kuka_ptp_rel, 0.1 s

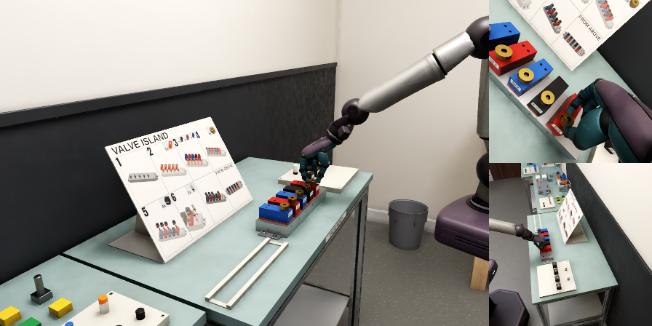R joints -55 16 -22 108 21 21 -20, 450 308 83, 0 0 -100, 79 62 0, 7, tips 10 32 123, 16 63 125, 7 45 63, -10 42 56, -22 42 51. Torso joints 548. Base. Camera -296 1109 472, 77 -56 -29, -60 -80 -3

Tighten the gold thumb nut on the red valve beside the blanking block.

PTP_REL {A1 -4.06, A2 0.32, A3 -3.73, A4 0.11, A5 -3.25, A6 -0.28, A7 6.48}
GRIP(0.0)
